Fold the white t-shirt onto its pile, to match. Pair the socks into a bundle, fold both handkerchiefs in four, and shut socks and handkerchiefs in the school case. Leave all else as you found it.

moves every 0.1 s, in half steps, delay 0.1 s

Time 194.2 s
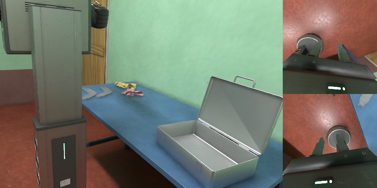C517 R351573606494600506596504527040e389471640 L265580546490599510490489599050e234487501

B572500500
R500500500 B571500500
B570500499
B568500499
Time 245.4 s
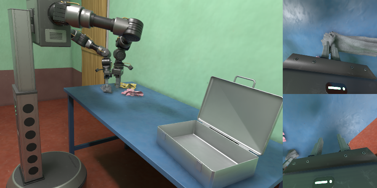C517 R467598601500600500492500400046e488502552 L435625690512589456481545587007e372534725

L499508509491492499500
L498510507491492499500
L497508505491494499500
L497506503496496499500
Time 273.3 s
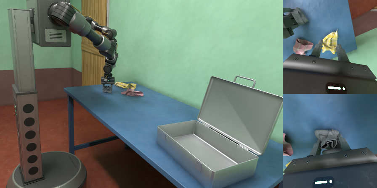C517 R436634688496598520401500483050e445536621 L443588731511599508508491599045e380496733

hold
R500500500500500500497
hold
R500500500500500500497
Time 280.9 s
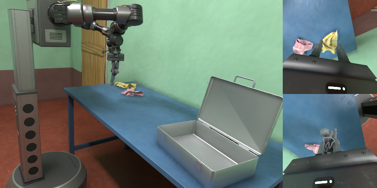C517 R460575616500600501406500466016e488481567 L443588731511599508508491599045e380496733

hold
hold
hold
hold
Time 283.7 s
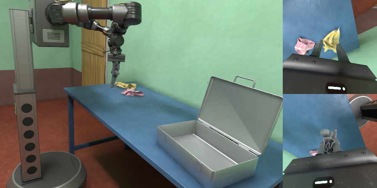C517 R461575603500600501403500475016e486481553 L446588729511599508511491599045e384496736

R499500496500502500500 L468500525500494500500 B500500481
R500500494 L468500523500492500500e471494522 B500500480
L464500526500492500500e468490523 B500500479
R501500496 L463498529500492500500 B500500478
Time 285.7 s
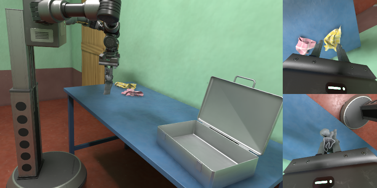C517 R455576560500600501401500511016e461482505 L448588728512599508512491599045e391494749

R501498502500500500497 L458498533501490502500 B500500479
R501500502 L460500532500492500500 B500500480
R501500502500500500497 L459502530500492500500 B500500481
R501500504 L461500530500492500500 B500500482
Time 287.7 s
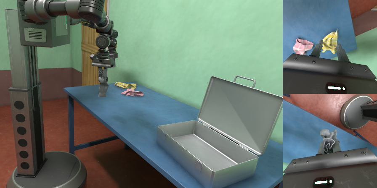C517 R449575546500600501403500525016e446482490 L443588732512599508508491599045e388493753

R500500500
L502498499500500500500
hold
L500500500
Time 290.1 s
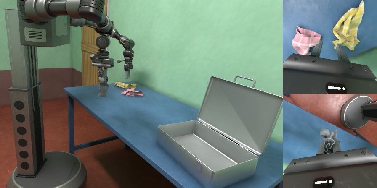C517 R450575546501600500403500525016e446482491 L477608717501600501521499598045e425504729

L520512491
L506502498
hold
hold
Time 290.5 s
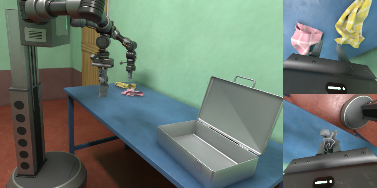C517 R450575546500600501403500525016e446482491 L481610716500600500522500597045e430507722

hold
hold
hold
hold
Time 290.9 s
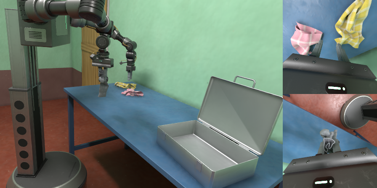C517 R450575546500600501403500525016e446482491 L481610716500600500522500597045e430507722

hold
hold
L501512502501490491503
L503522503504482482496
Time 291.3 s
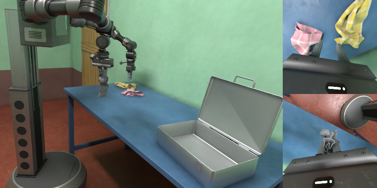C517 R450575546500600501403500525016e446482491 L481610716501600501522499598045e430507722

L501526504506478479500
L504524505505478477496
L502524506505478477500
L503522503504480480500
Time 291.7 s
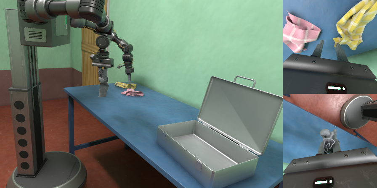C517 R450575546500600501403500525016e446482491 L482616717516599506505493600040e424511728

L506522504502482480500
L506522504500482481500
L504520507501484483503
L504520507501484485500
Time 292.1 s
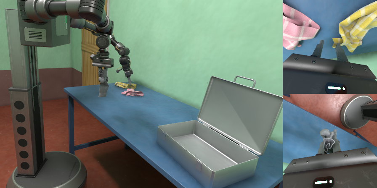C517 R450575546500600501403500525016e446482491 L483621718528595510490492599040e420515731

L506520504499484485500e491514503
L508520504499486484494e491512503
L508520506499486484500e488518502
L507520508498486486500
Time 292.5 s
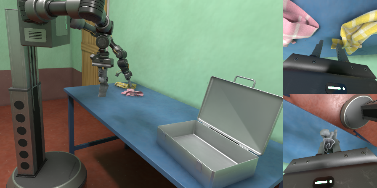C517 R450575546500600501403500525016e446482491 L485625719537592514478494597041e417519731

L507518508498486488500
L509516508498488488500
L509514508499492492500
L507512508498494494500
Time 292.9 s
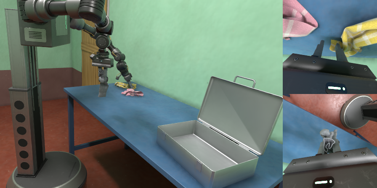C517 R450575546500600501403500525016e446482491 L486629721544588517468498595037e415523731

L507510508
L505508509
L505508509
L504508511
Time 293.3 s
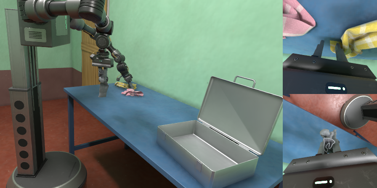C517 R450575546500600501403500525016e446482491 L488631723545588517467499594037e415525730

L503506509
L505504509
L505504509
L503502509
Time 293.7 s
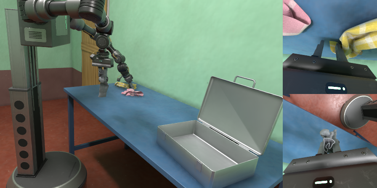C517 R450575546500600501403500525016e446482491 L489633725545588517467499594037e416526729

hold
hold
hold
L501500504501498502500
L502502506499496503500
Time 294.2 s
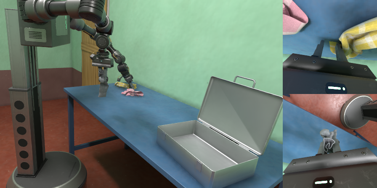C517 R450575546500600501403500525016e446482491 L489633726545588517467499594037e416527729

L503502508499496503500
L501502508499496503500
L503500508497496503500
L503500508497496505500
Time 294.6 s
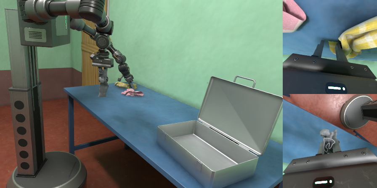C517 R450575546500600501403500525016e446482491 L490633727543589517464499593037e416527728

L501502508499496504500
L500502506499496503500
hold
L501500502
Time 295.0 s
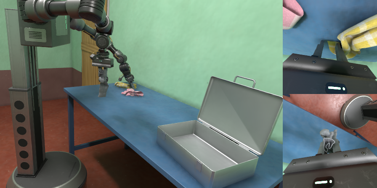C517 R450575546500600501403500525016e446482491 L490634729540590517461500592037e418527727

hold
hold
hold
hold
hold
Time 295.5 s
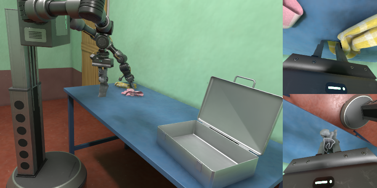C517 R450575546500600501403500525016e446482491 L490634729540590517461500592037e418527726

L500500500497490505500
L503504501495476510500
L507504502493472511500
L505506503493472511500
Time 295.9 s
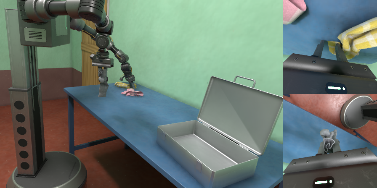C517 R450575546501600500403500525016e446482491 L491634730532593519449500586037e421529722

L503506501495478510500
L500504500496486508500
hold
L498504501500498500503
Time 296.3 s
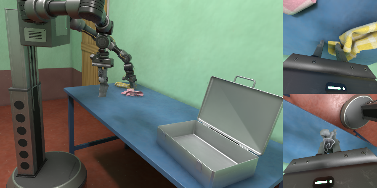C517 R450575546501600501403500525016e446482491 L491634730526595520440500580037e425530717

L498504501
L498506501500500500495
hold
L499506503498500501491
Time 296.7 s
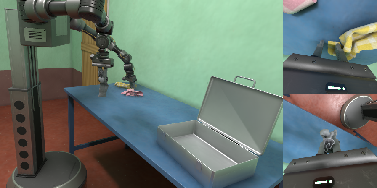C517 R449575546501600501403500525016e446482491 L491634730526594520439499579033e425530717

L499504503
L499506503500502500494
L497506503
L497506503500500500495
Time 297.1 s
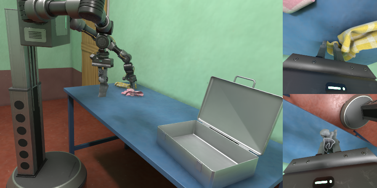C517 R449575546501600501403500525016e446482491 L491634730525595520439499580023e425530717

L497506503
L497506503500500500495
L496506506
L496506506500502500496
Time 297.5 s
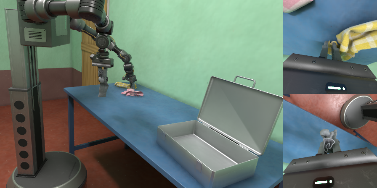C517 R449575546501600501403500525016e446482491 L490634731525595520439499579013e424530718

L496506506
L495506504
L496506506500500500497
L496506506
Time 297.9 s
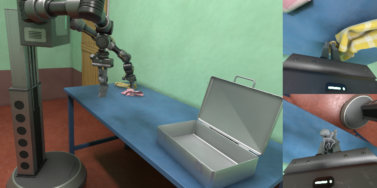C517 R449575546501600501403500525016e446482491 L490634732526595520439499579002e424530719

hold
L496506506
hold
hold
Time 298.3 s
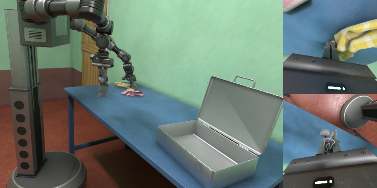C517 R450575546501600501403500525016e446482491 L489634732526595520439500579002e423530719

hold
hold
hold
hold
hold
hold
hold
L497508503
hold
L497506503
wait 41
L496498501
L496490501500504500500
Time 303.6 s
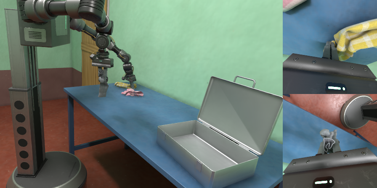C517 R449575546501600501403500525016e446482491 L489634732526595520439500579002e423530719

L498482501
L496476501500504500500
L496472499498504501500
L495468497498506501500
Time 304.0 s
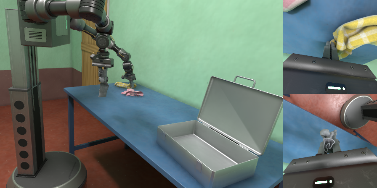C517 R450575546500600500403500525016e446482491 L488631733526595520441500581002e421527723

L494464500500506500500
L494462500500506500500
L491454499500508500500
L491448499499510498500
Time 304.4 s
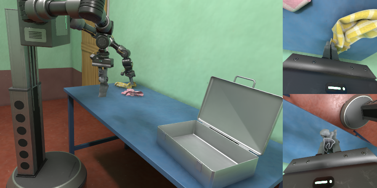C517 R450575546500600501403500525016e446482491 L487623732527595518445500583002e418520730

L487442500499510498500
L487438498500510500500e479458532
L486434496500512500500e477452533
L486430496499514498500
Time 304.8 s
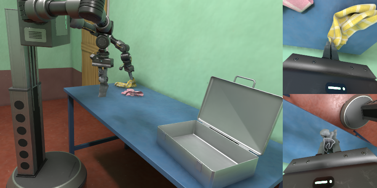C517 R450575546500600501403500525016e446482491 L485612732529594516451500587002e414514736

L484428497499514498500
L484426495499514498500
L485424494499514498500
L485426492499514498500
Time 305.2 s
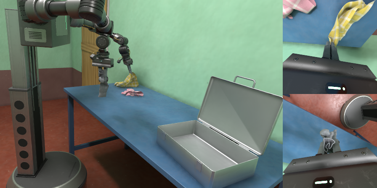C517 R450575546500600501403500525016e446482491 L482596731532594513460501592002e407505743

L484426490499516498500
L484426490499516498500
L485422488499516496500e472460518
L486422482499516496500
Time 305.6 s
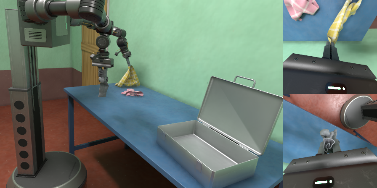C517 R450575546500600501403500525016e446482491 L478578729536593508472502596002e399496749

L486416475497518497500
L486412471496520495500
L488410464497520492500
L489412459497520492500
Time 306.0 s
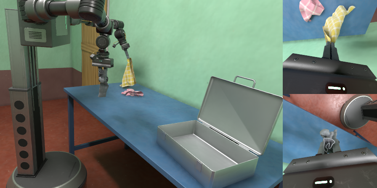C517 R450575546500600501403500525016e446482491 L475562725539592502484505599002e395491751

L488414456497520492500
L488420451496520493500
L488432449495520491500
L488440449497520491500
